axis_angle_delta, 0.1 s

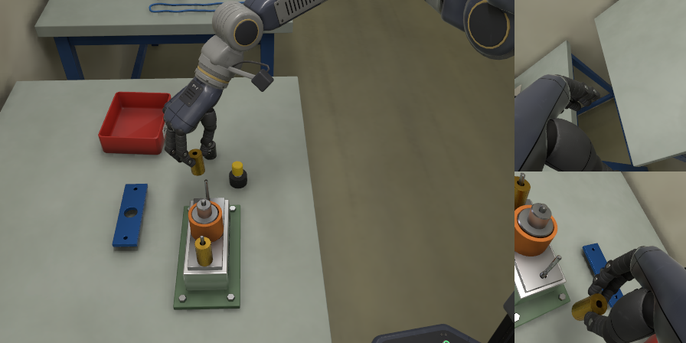R 534 -317 130, 0 -1 -100, 88 47 0, 16, tips 15 32 124, 24 63 125, 6 63 125, -9 40 58, -21 40 52. L 413 302 276, 0 0 -100, -100 0 0, 96, tips 15 12 123, 21 -106 124, 4 -106 125, -13 -107 122, -28 -104 102. Base. Camera 540 358 760, -12 -69 -71, -98 18 -1

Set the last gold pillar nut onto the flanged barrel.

right position: -0.4 3.2 3.9; rotation: 0.00 0.00 1.00 15.0; gripper: 0.1; thumb: 0.2 2.7 -1.1; index: -0.3 -1.3 -0.4; middle: -0.1 -1.5 -0.7; ring: -0.1 0.1 -0.1; little: 0.0 0.1 -0.1
left position: 0.0 0.0 0.0; rotation: -0.94 0.34 -0.03 0.1
base: 0.0 0.0 0.0
